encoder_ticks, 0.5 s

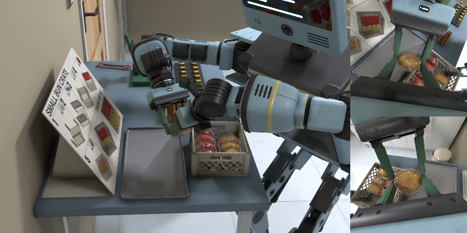R joints 124 56 -76 113 -66 58 -23, 505 -120 131, 15 73 -67, 98 -20 0, 64. L joints 146 15 -103 84 -38 54 134, 511 -95 145, -13 -65 -74, -98 20 0, 64. Torso joints 305. Base. Camera 1172 625 756, -57 -65 -51, -76 65 1
3462,2682,1180,3338,1292,2705,1783,64,3714,2219,876,3003,1612,2660,3569,64,305,0,0,2048

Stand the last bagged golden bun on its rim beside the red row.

3462,2682,1180,3338,1292,2705,1783,61,3716,2220,876,3008,1609,2655,3569,58,305,0,0,2048
